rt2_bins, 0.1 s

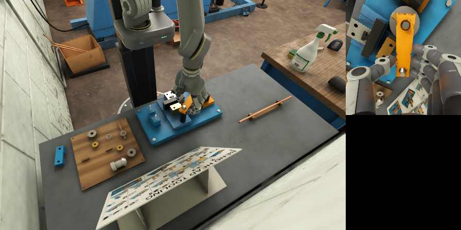R 570 7 152, -2 3 -100, 86 51 0, 31, tips 0 -29 176, 30 26 178, 0 26 178, -30 26 178. Base. Camera 967 -287 729, -51 29 -81, 47 88 2

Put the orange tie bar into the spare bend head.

0 128 128 129 128 128 128 193 128 128 128 128 128 128 128 128 128 128 128 128 128 128 128
